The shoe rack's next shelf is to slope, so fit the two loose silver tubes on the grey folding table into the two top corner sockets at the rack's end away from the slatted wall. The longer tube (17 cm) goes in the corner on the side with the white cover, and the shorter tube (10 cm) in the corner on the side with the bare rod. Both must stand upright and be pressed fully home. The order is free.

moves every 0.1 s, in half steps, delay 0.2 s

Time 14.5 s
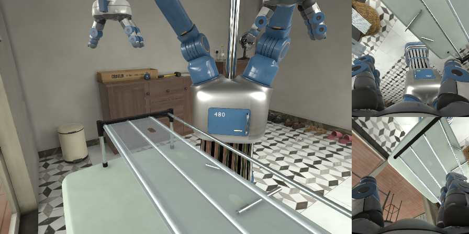C519 R457494408499600499597501476114t500428616i515570617m485570617e481438482 L564492382498600500403498523115t500572616i515429617m485429617e599432450

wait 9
R501496502 L500502500i500501500m500501500
R502484506 L504518499500506500500t500495500i500506500m500506500
R501470510 L508540497499512498500t500488500i500512500m500512500
R503454516 L509560495497518499500t500488500i500512500m500512500
R506440523 L510576492497524497500t500489499i500511499m500511499
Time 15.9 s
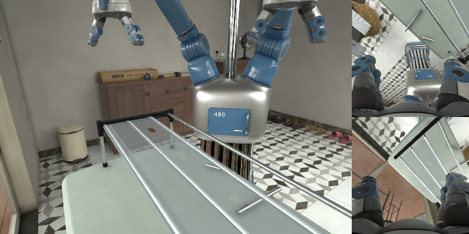C519 R457492409499600499597501476114t500428616i515570617m485570617e482438482 L565495381499600500403499526114t500570616i515433618m485433618e600433450

R509426528 L509588491497528497500t500490499i500511499m500511499
R512418530 L509596489497532497500t500489500i500511500m500511500
R513416532 L512600485497534497500t500488498i500512497m500512497
R510418530 L512602485497534497500t500488496i500512495m500512495
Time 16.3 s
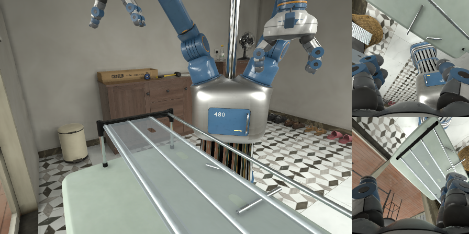C519 R458478414499600499597501476114t500428616i515570617m485570617e484434486 L567513379501600499410501544087t500556616i515447617m485447617e600435447

R507426527 L512602485496532495500t500488494i500512493m500512493
R504438524 L511600484496532495500t500487493i500513494m500513494
R502452518 L508596485495534497500t500488495i500513496m500513496
R503466514 L504592488495534497500t500488497i500512498m500512498
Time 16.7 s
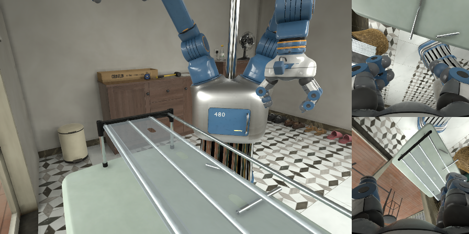C519 R460461421499600498597501476114t500428616i515570617m485570617e486432489 L569536376504600496425506566059t500542612i515461612m485461612e598442439

R503482509 L500594487497524499500t500489499i500510499m500510499
L493598485499514498500t500495498i500503499m500503499
L484598484497510499500t500498500i500502500m500502500
L474596485497508499500t500498499i500502499m500502499
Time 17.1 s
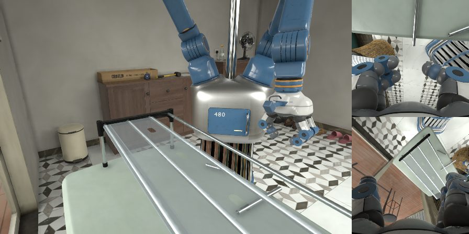C519 R461454423499600499597501476114t500428616i515570617m485570617e487431489 L570558372504600493440508580034t500529608i515473610m485473610e595452431

L472586486498508501500t500493497i500506498m500506498
L475572487498508501500t500499500i500501500m500501500
L482554491t500496498i500504499m500504499
L488536496500504500500t500501502i500499501m500499501
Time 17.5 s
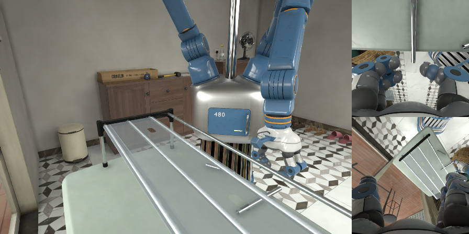C519 R460454423499600499597501476114t500428616i515570617m485570617e487431489 L565576369505600492446509583030t500527607i515475609m485475609e588468424

L496518499t500501501
hold
L501500502498500501500
hold
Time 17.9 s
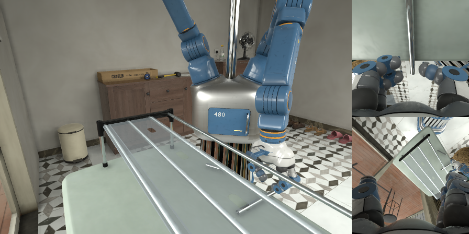C519 R460454423499600499597501476114t500428616i515570617m485570617e487431489 L562585368505600492448509585027t500525607i515476609m485476609e585476422

hold
L500498500
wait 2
L495508497i500501500m500501500
L487518494t500497499i500503499m500503499
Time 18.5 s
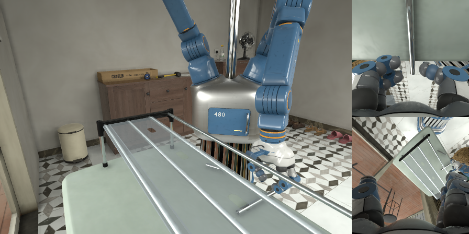C519 R460454423499600499597501476114t500428616i515570617m485570617e487431489 L562585368505600492448510585028t500526608i515475609m485475609e585476422

L482532489t500499500i500501500m500501500
L477540489t500496498i500503499m500503499
L485532494t500499501i500501501m500501501
L496518499t500499500i500501500m500501500
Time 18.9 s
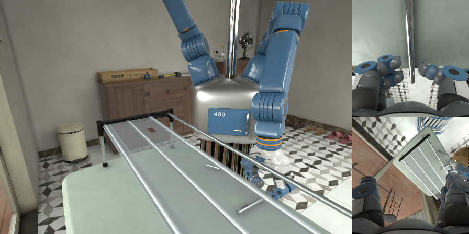C519 R460454423499600499597501476114t500428616i515570617m485570617e487431489 L559590366505600492448509585025t500525607i515477609m485477609e583481421

L501512502t500501501
L503512501
L502512499t500502502
Lt500500502i500502500m500502500
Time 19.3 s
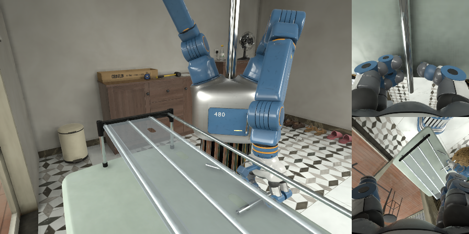C519 R460454423499600499597501476114t500428616i515570617m485570617e487431489 L558594366504600492448509585022t500522606i515478609m485478609e582487420

Lt500498502i500504500m500504500
Li500504500m500504500
L504510499t500498502i500505500m500505500
Lt500498502i500505500m500505500
Lt500499503i500505500m500505500
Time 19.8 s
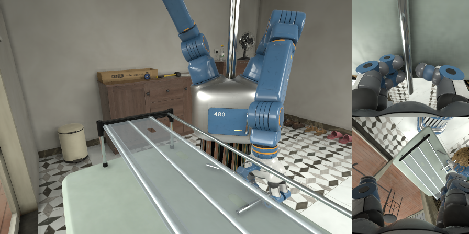C519 R460454423499600499597501476114t500428616i515570617m485570617e487431489 L557594366504600492448509585016t500519605i515480609m485480609e582487420

Lt500499503i500505500m500505500
Lt500499503i500506502m500506502
Lt500502502i500502499m500502499
Lt500497498i500506495m500506495
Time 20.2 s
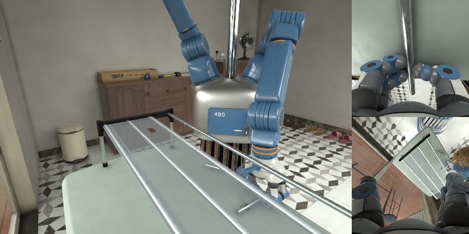C519 R460454423499600499597501476114t500428616i515570617m485570617e487431489 L558595366504600492448509585008t500515605i515485610m485485610e582487420

Lt500492493i500509491m500509491
L503502501t500490492i500510491m500510491
L503492501t500490493i500510492m500510492e506494498
L503484501t500492495i500509494m500509494e508486499
